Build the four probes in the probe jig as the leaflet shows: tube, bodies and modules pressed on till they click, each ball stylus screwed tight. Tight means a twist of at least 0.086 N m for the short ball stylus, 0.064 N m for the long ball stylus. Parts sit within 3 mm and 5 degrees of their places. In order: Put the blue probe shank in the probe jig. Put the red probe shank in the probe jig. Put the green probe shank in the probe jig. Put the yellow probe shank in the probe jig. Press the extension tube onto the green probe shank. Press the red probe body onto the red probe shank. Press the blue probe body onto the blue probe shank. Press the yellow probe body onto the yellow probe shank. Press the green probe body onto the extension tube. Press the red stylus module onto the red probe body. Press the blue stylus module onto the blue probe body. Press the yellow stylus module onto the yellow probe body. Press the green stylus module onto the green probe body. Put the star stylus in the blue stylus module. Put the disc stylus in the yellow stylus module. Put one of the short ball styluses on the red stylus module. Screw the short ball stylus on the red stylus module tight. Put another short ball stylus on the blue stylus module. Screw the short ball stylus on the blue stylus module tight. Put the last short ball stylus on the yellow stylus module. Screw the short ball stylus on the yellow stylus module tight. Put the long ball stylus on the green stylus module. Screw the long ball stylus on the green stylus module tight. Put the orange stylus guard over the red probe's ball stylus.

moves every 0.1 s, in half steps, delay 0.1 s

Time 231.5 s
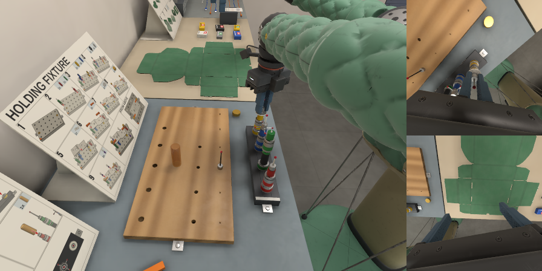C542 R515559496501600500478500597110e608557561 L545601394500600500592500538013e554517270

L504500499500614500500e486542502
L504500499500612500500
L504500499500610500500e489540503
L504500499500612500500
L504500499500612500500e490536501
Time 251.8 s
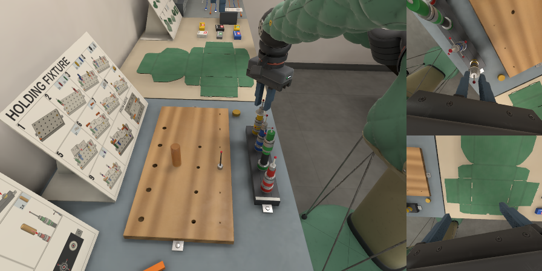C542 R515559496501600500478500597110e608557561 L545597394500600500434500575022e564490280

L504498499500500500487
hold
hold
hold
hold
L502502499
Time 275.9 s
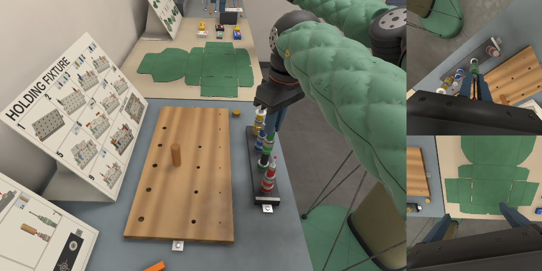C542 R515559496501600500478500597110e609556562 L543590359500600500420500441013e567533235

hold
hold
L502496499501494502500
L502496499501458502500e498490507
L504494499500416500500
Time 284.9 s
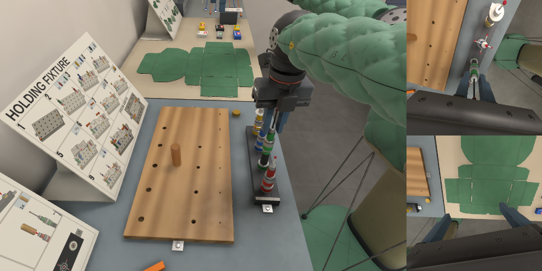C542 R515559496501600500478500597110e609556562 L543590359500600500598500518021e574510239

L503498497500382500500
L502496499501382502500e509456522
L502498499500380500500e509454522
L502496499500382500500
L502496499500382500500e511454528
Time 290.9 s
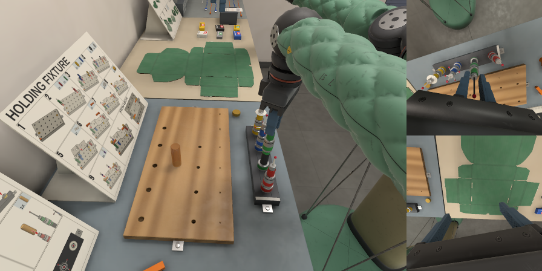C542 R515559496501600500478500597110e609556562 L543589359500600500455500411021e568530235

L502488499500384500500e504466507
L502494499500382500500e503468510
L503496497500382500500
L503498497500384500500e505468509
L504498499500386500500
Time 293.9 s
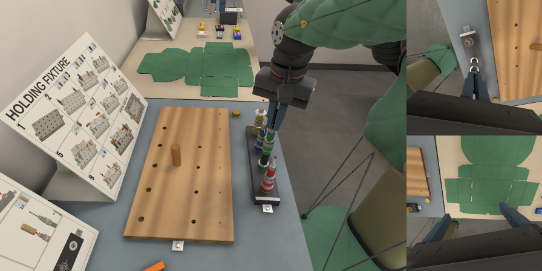C542 R515559496501600500478500597110e608557561 L543587359500600500413500550007e588475254

L501506498500510500500e484508509
L504506499500544500500e475528495
L504506499500580500500
L501506498500598500500e465562473
L501506498500602500500
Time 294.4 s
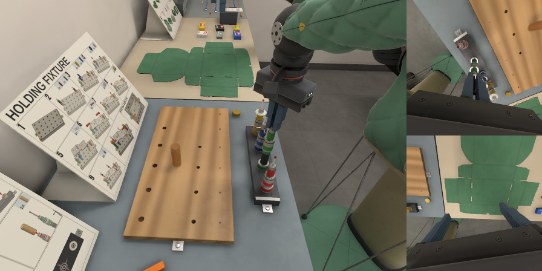C542 R515559496500600500478500597110e609556561 L543588359500600500439500579007e585480251

L504506499500600500500e469556480
L504506499500602500500
L504506499500600500500e470556484
L501506498500602500500
L502508499500600500500e474552489
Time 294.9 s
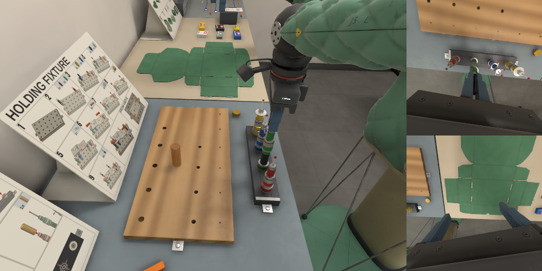C542 R515559496501600500478500597110e609556562 L543588359500600500525500597007e580493244

L504510499500600500500e474552491
L504512499500602500500e474552491
L503514497500600500500e475552493
L501514498500602500500e475554493
L503516497500600500500e475554495
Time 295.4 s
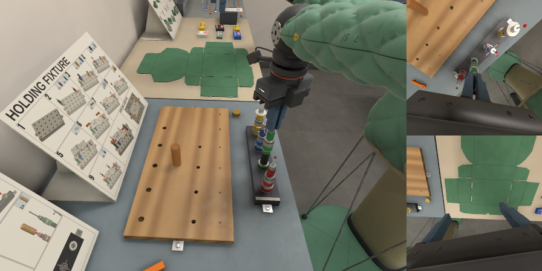C542 R515559496500600500478500597110e609556561 L543588359499600500592500539007e576504240

L503518497500600500500e477552499
L504520499500602500500e477552499
L501522498500604500500e479552498
L501524498500604500500e478552503
L501524498500602500500e479552500
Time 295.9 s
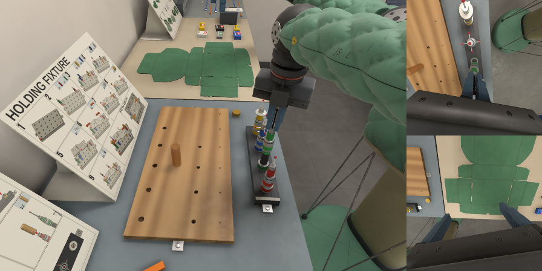C542 R515559496500600500478500597110e609556561 L543588359500600500587501451007e573513237

L504524499500602500500e479552500
L503524497500604500500e482548501
L503524497500602500500e482546503
L501524498500600500500e484546501
L501524498500602500500e484546501
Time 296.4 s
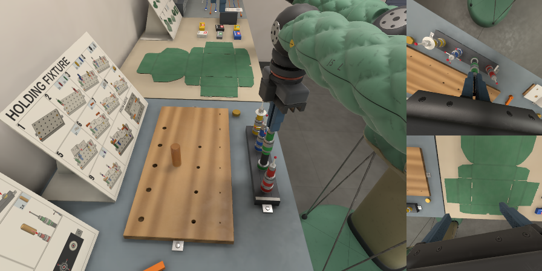C542 R515559496500600500478500597110e608557561 L543588359500600500514500401007e570521236

L503524497500602500500e484544503
L501524498500604500500e484548501
L501524498500602500500e485544500
L501524498501592502500
L501518498501558502500
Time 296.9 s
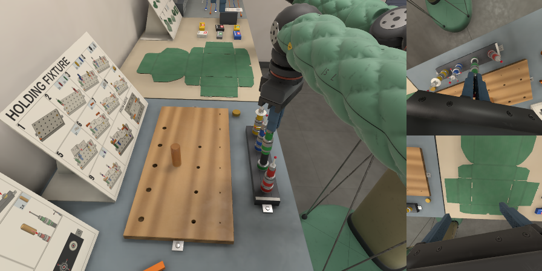C542 R515559496500600500478500597110e608557561 L543588359501600500431501428006e569529235

L501512498
L502506499
L502504499
L502512499
L503518497
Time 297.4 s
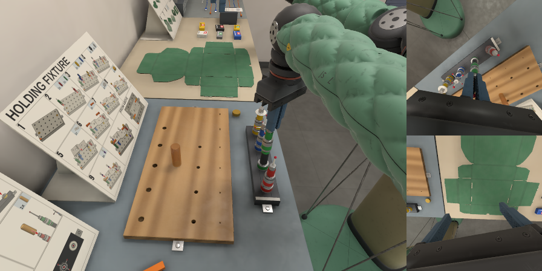C542 R515559496501600500478500597110e608557561 L543587359501600500420501440006e568531235

L503520497
L501516498
L500508500
L500500500
L502498499
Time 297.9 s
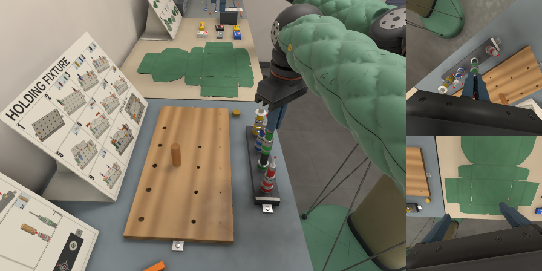C542 R515559496501600500478500597110e608556561 L543588359500600500420501440007e568531235

hold
hold
hold
hold
L501498498
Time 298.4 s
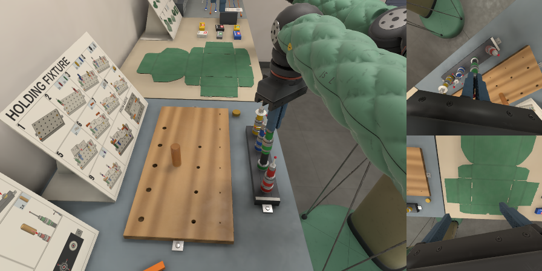C542 R515558496500600500478500597110e609556562 L543587359500600500420500440007e568531235

L501498498500500500519
hold
hold
hold
hold
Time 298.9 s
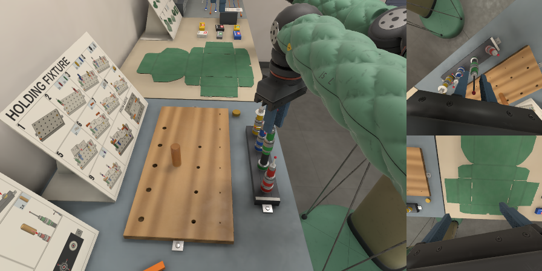C542 R515558496501600500478500597110e609556562 L543587359500600500420500440026e568531235

L504494499
L502490499
L502488499
hold
L503494497e497498505
Le497498505
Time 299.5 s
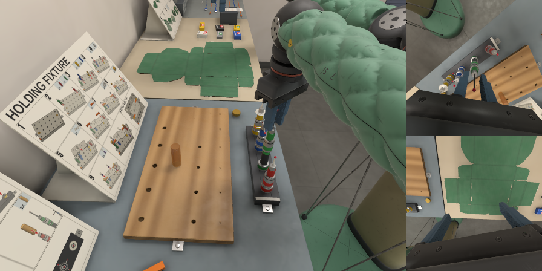C542 R515559496501600500478500597110e609556562 L543586359500600500420500440026e568531235

hold
hold
L502498499500500500483
hold
hold
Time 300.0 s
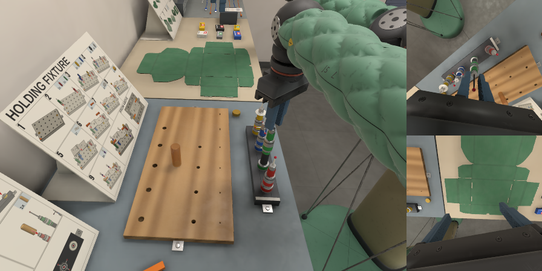C542 R515559496501600500478500597110e609556562 L543586359500600500420500440008e569530235

hold
L504500499
L504504499
L504510499
L501514498
L501514498
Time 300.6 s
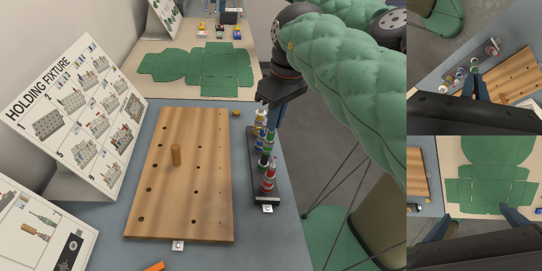C542 R515559496501600500478500597110e609556562 L543587359500600500420500440007e568530235

L502516499
L502520499
hold
L501516498
L503506497
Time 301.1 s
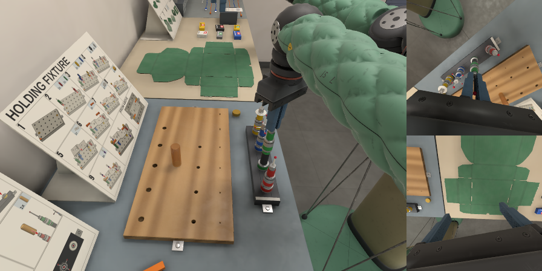C542 R515559496500600500478500597110e609556561 L543588359500600500420500440007e568531235

L503498497
hold
L504498499
hold
hold
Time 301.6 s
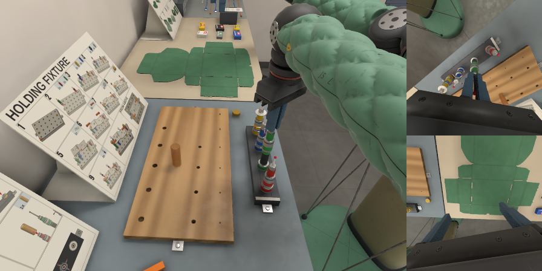C542 R515559496501600500478500597110e609557561 L543588359500600500420500440007e568531235

hold
hold
L502498499500500500530
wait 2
L503498497
hold
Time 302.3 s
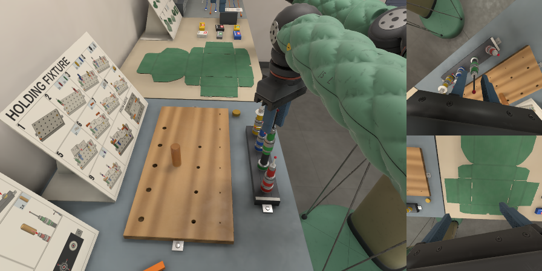C542 R515559496501600500478500597110e609556562 L543588359500600500420500440037e568531235

hold
L502492499
L502480499e498490507
L502460499e500478508
L501438498e503470510
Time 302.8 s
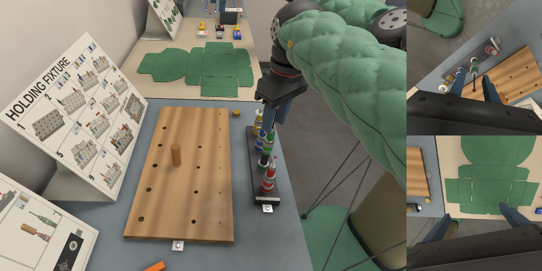C542 R515559496501600500478500597110e609556562 L543585359500600500420500440037e568530235

L496418499501494502500e503464511
L485404498501482502500e507452515
L471408501500460500500e504450520
L456424501500434500500e502448527
L444452502500414500500e499456530
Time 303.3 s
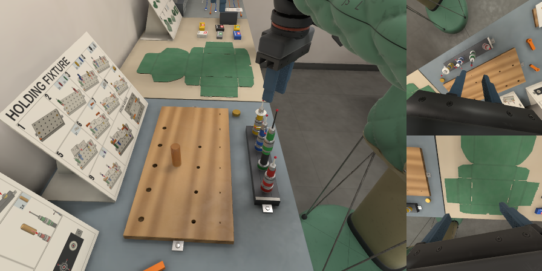C542 R515558496500600500478500597110e609556562 L538564359500600500434500425037e571518237

L442478503500404500500e496464528
L440500504500398500500e491472532
L440516502500396500500e488478531
L442526501501398502500e487486531
L444534502501400502500e483490534
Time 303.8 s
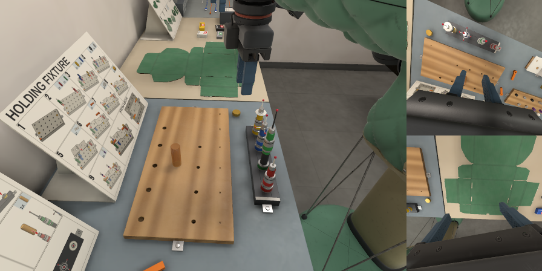C542 R515559496501600500478500597110e609556562 L522562360501600500518500402037e572508243

L444540502500400500500e479494536
L442546501500400500500e478498536
L442554501501400502500e474504539
L440560502499398502500e471508542
L440564504500398500500e468510547
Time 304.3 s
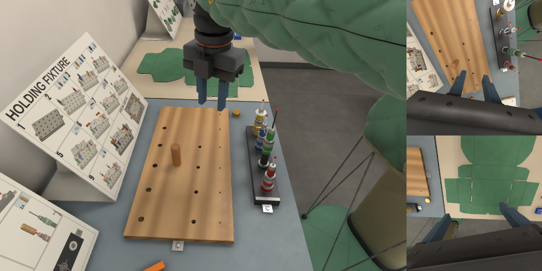C542 R515559496501600500478500597110e609556562 L506575361500600500590500456037e568505250

L440570504501398502500e467514550
L442574501501404502500e465522548
L444576500501416502500e464528547
L452570502500434500500e465532544
L465558500500458500500e469534537
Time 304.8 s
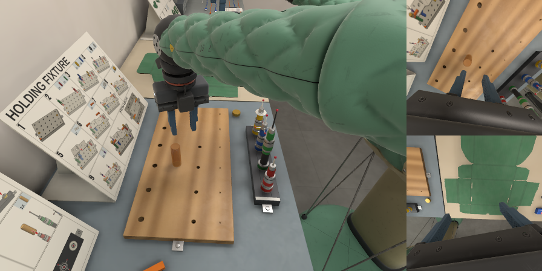C542 R515559496501600500478500597110e609556562 L489595362500600500592500538037e562508260

L479542500501478502500
L491528499
L498514499
hold
hold
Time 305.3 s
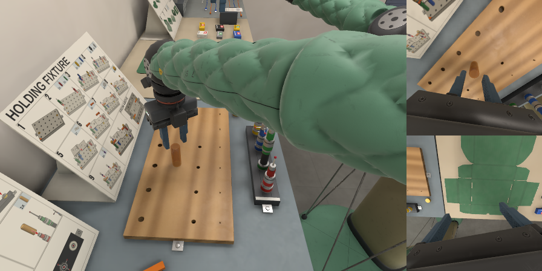C542 R515559496500600500478500597110e609556562 L485604363500600500586500552037e558513264

L504498499
hold
L504502499
L502508499
L502516499
L502524499
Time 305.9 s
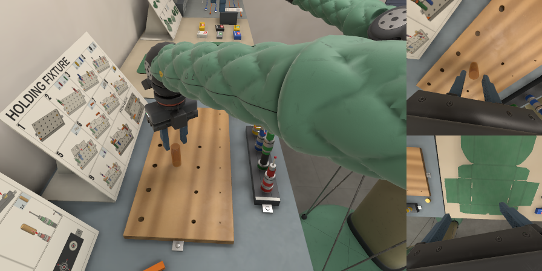C542 R515559496501600500478500597110e609556562 L485606363500600500586500551037e558513264

L502526499
L502518499
L502508499e490510516
L504500499
hold
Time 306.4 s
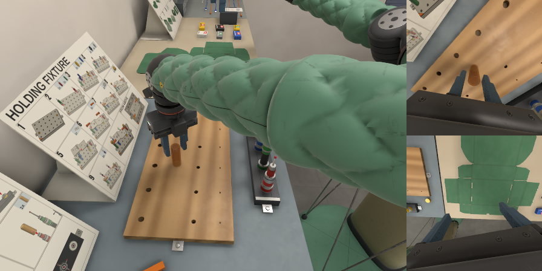C542 R515559496501600500478500597110e609556562 L485611363500600500586500551037e556516265

hold
hold
hold
L502496499500500500463
hold
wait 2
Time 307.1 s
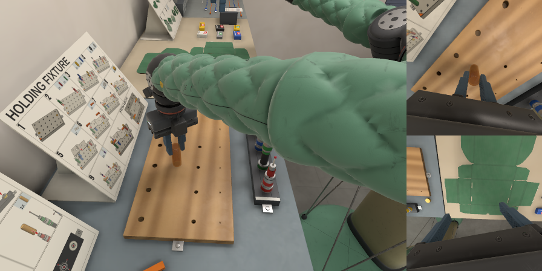C542 R515559496501600500478500597110e609556562 L485611363500600500586500551024e556516265

L503496497
L503486497
L507472496
L526456490
L549442483e521470481
L569436473e532460467
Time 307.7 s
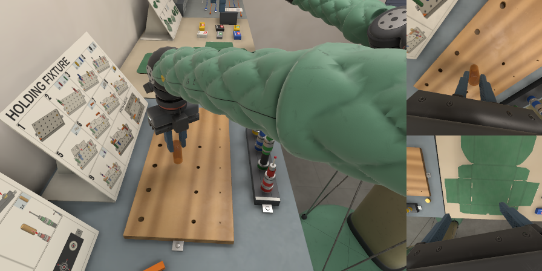C542 R515559496501600500478500597110e609556562 L487606362500600500586500551024e558513263

L582436469500498500500e538460459
L591438464e543462456
L591442464e545468455
L594444465e547470454
L594448465e547472456
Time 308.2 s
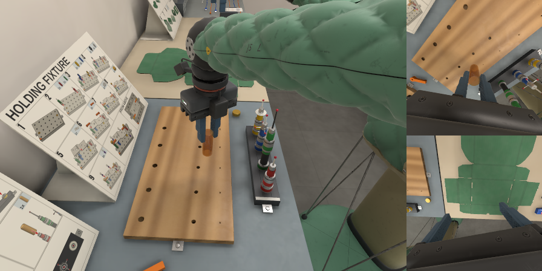C542 R515559496500600500478500597110e609556562 L508591354499600500585501552024e572500249

L598450464499498498500e551472455
L596456465e549478456
L592462466e548482458
L582472469e541488464
L565484474e531494472
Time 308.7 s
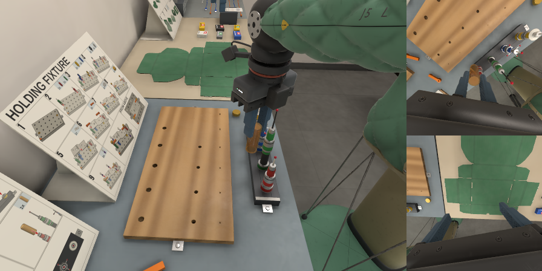C542 R515558496500600500478500597110e609556562 L532579345499600500585501553024e588492236

L547496482e516502483
L526504490e502506493
L511504495
L503502497
hold
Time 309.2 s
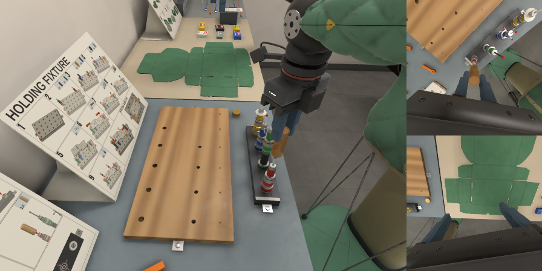C542 R515559496501600500478500597110e609557561 L542578341500600500585500553024e594491230

hold
hold
hold
L502502499
L502506501
L502508499
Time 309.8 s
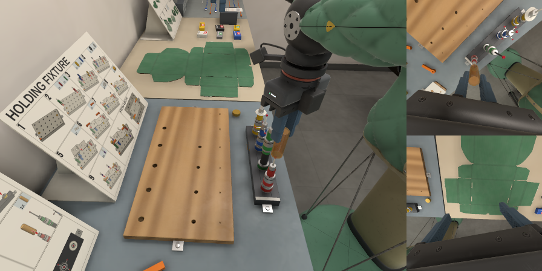C542 R515559496501600500478500597110e609557561 L542579341500600500585500553024e594491230

L502510499
L504520499
L504530499
L503534497e480514508
L501534498
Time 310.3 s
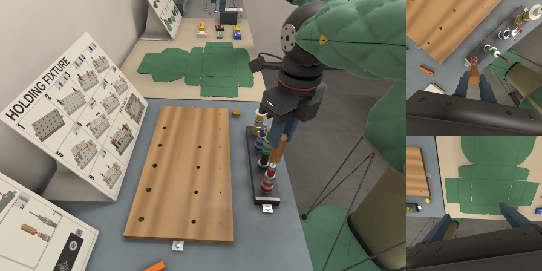C542 R515559496501600500478500597110e609557561 L542584342500600500585500553024e592494230

L504534499
L504532499
L502534499
L502532499e478516511
L502518499
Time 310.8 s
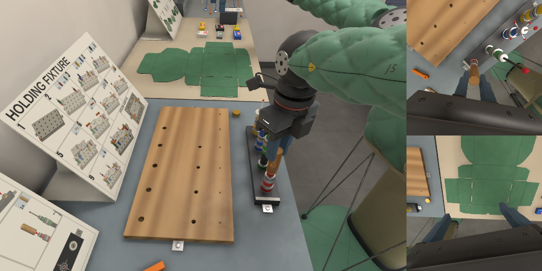C542 R515559496501600500478500597110e609556562 L542593342500600500585500553024e588497231

hold
L503502497
hold
L503502497500500500523
hold
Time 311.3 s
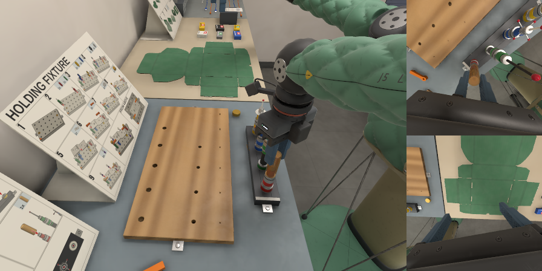C542 R515559496501600500478500597110e609556562 L542596342500600500585500553024e587498231

hold
hold
L502496499
L502486499
L504476499
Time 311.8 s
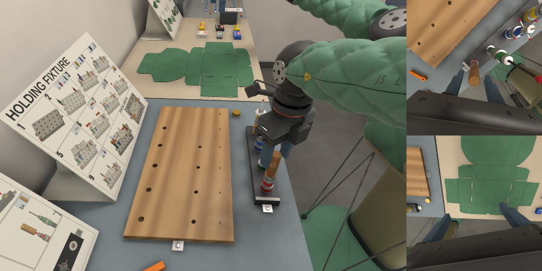C542 R515559496501600500478500597110e609556562 L542596342500600500585500553047e587498231

L503464497
L501456491
L502446479e522486489
L502440466e533486477
L501434454e539490471
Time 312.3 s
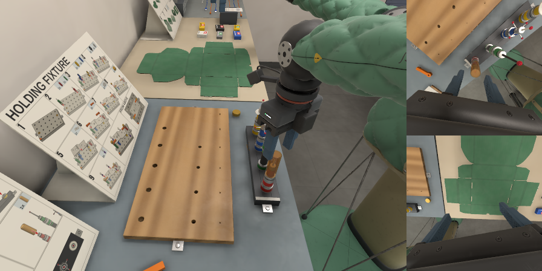C542 R515559496501600500478500597110e609556562 L542587340500600500585500553047e592495229

L499434450e541494469
L501446454e532498476
L501460462e521500481
L501480475e510502491
L502492485
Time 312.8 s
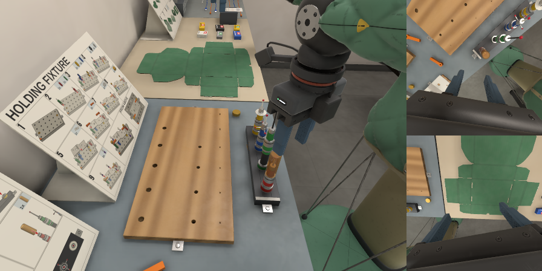C542 R515558496500600500478500597110e609556562 L542572328500600500585500553047e603492220

L502498493
hold
hold
hold
hold
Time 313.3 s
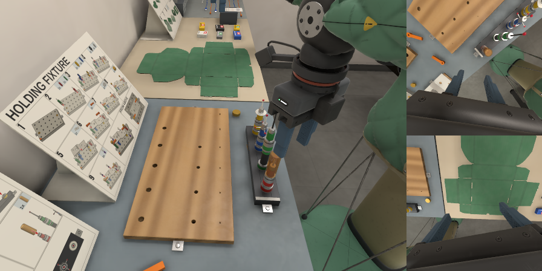C542 R515559496501600500478500597110e609556562 L542572327500600500585500553047e605493219

hold
hold
hold
hold
hold
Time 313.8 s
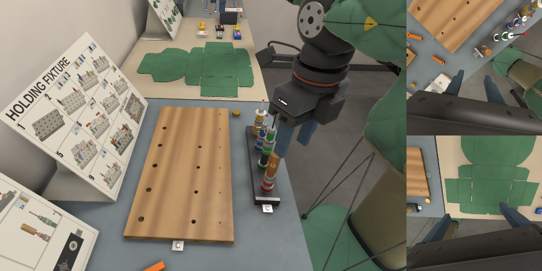C542 R515559496501600500478500597110e609556562 L542572327500600500585500553047e605493219

done
